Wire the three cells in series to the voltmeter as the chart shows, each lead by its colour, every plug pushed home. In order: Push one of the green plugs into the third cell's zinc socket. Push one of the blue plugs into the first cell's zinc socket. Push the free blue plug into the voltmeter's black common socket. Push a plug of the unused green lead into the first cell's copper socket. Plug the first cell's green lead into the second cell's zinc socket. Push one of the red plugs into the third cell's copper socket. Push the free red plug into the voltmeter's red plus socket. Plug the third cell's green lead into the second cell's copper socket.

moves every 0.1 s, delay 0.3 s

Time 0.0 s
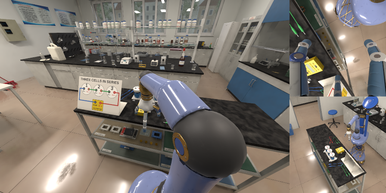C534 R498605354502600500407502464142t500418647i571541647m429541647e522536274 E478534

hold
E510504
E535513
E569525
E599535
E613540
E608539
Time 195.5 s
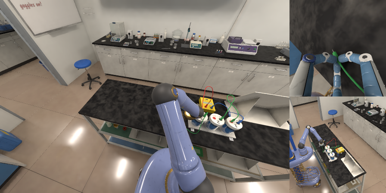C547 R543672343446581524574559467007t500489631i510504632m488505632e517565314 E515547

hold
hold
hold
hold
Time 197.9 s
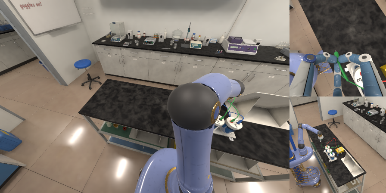C547 R565619337458587525588532536005t500490631i509505632m490505632e522539282 E515547

R539461498508480490500
R542464501508479490500e532497499
R544466503508479489500
R545469503507480489500
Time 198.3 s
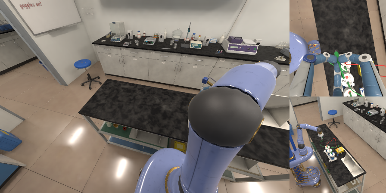C547 R579600336464590526577512563005t500490631i509505632m490505632e530535273 E515547

R546474502507480489500
R543485502507479489500
R537497501507479489500
R529512501506479489500e512507513
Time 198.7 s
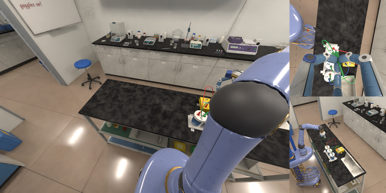C547 R598585338471592525555494584005t500490631i509505632m490505632e542535277 E515547

R522527501506480489500
R516541502506480489500
R511550501505480488500
R508555500504479488500e496501503
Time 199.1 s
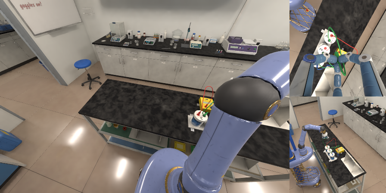C547 R613586339477594526524480595005t500490631i509505632m490505632e550539285 E515547

R507556499504480488500
R507556499504481489500
R507551499503483490500
R505544499502486491500e503506511
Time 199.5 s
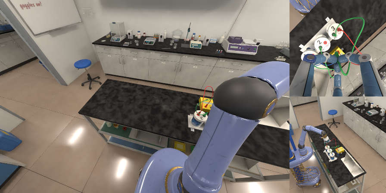C547 R617606340484595527490471595005t500490631i509505632m490505632e551539286 E515547

R503536499501490493500
R501527499501494495500
R500518499501497497500
R500510499500498499500
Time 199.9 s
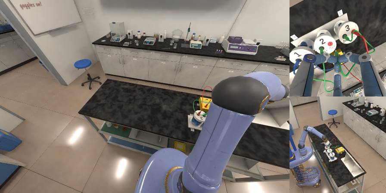C547 R619625341489595528467470589005t500490631i509504632m490505632e552541290 E515547

R500505500
hold
hold
hold
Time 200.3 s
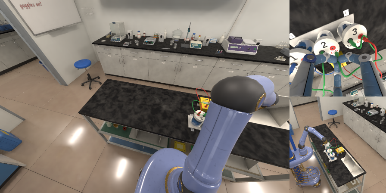C547 R620633340491595528459471586005t500490631i509504632m490505632e554543292 E515547

hold
R500501500499500499500
R501502499497500499500
R502503499495500498500
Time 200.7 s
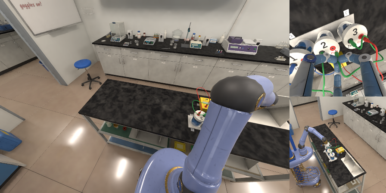C547 R620634341491596528459471586005t500490631i509504632m490505632e554543292 E515547

R503504500493501498500
R502504501494501498500
R502505500496500499500
R501506500
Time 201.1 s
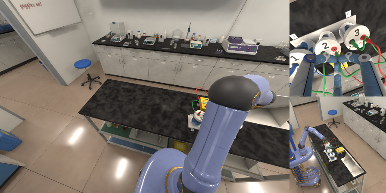C547 R620635340493597524459475587005t500490631i509504632m490505632e553543294 E515547

R500506500499500499500
R500504500
R500504500500500500500
R500500500500500500500
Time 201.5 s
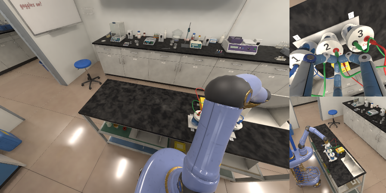C547 R621637340495598518459481589005t500490631i509505632m490505632e553546297 E515547

hold
hold
hold
Rt500505497i490496493m509495493
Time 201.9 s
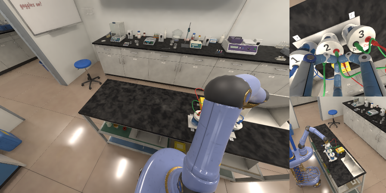C547 R621638340495598518458482589005t500490631i509504632m490505632e552546297 E515547

hold
hold
Rm510495493
R500499500
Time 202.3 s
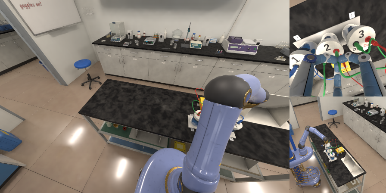C547 R621638340495598518458482589003t500491630i508503631m491505632e552546297 E515547

R500497500
R500495500
R500494500
R500495500
R500498500
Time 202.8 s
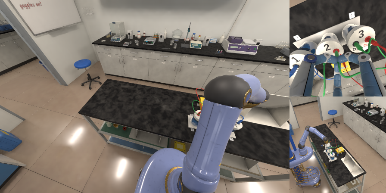C547 R621638340495598518458482589002t500491631i508503632m491504632e552546297 E515547

hold
hold
hold
R500499500498500499500
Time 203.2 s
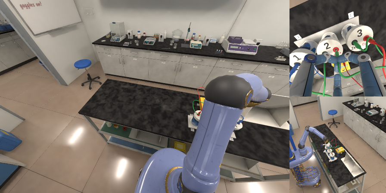C547 R621636340496598518459482589002t500491631i508502631m491504632e552545296 E515547

R499498500496500497500
R499499501495500496500
R499500501496500496500
R500502501497500497500
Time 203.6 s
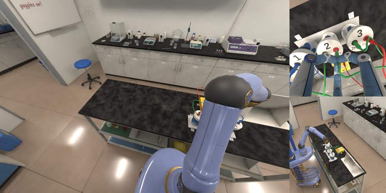C547 R621636340496599517458483589002t500491631i508502631m491504632e552545297 E515547

R499504501
R499504501
R500503500
hold
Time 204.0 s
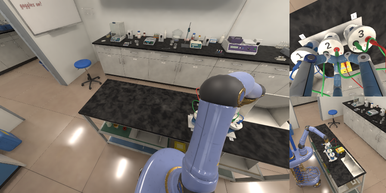C547 R620636340501599511458491590002t500491631i508502631m491504632e549546298 E515547

R500501500
hold
hold
R501502500
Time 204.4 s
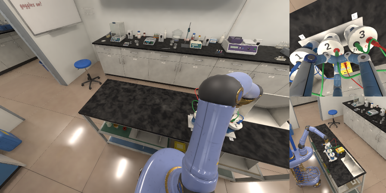C547 R620637341501599511458491590002t500492631i508502631m491504632e549546299 E515547

R501504500t500508495i486494490m514493489
R500505500t500510493i484493487m516492486
R500506500t500510493i484493487m517491486
R500506500t500510493i484493487
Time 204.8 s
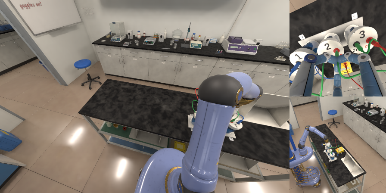C547 R620638341501599511458491590002t500492630i508502631m491504632e549546299 E515547

R500507500
R500508500
R500509500
hold
